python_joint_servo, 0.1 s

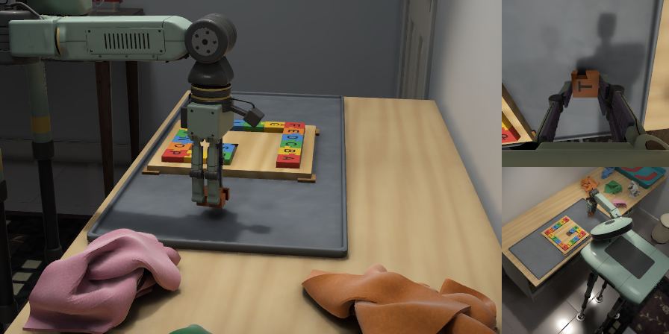R joints 89 100 -88 83 -81 93 4, 621 -425 55, 0 0 -100, -16 -99 0, 42. Torso joints 556. Base. Camera 819 -1593 517, -11 93 -34, 99 12 1
arm.servo_j([1.553, 1.739, -1.537, 1.447, -1.410, 1.628, 0.065])
arm.gripper.move(0.042)
torso.move(0.556)
base.move(0.000, 0.000, 0.000)

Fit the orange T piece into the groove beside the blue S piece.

arm.servo_j([1.554, 1.771, -1.509, 1.452, -1.380, 1.659, 0.076])
arm.gripper.move(0.033)
